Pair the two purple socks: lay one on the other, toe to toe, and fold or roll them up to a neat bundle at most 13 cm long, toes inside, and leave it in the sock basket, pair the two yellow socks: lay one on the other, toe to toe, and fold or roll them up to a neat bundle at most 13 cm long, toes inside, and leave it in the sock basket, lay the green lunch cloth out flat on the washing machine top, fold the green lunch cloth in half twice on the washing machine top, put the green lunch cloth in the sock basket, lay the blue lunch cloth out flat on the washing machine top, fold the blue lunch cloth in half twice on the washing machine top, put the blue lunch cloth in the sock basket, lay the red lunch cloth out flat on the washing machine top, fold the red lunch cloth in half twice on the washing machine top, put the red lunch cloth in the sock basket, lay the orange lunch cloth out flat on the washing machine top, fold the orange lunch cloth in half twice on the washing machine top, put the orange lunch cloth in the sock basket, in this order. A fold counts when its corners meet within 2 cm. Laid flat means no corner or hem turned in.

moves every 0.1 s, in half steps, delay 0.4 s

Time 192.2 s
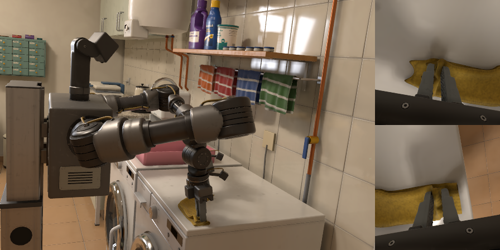C511 R523630532516598506536500407022e532536478 L531630584528594481445500417024e483545648

R504502492 L506504508
R504502496 L504504504
R502502496 L504502504
hold
hold
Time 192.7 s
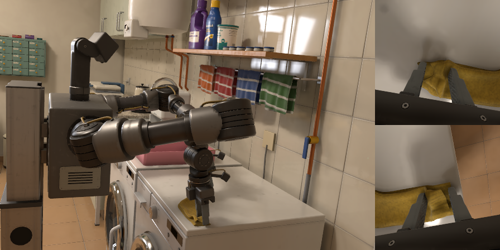C511 R524630530516598507536501407037e532536474 L532630586528594480444499417039e483546650

hold
R500498500 L500500500502500500500
R502492500 L500496500
R502482498 L500488500
R500474498498500500503 L498482498
R500472498e490472496 L498480498e498480498
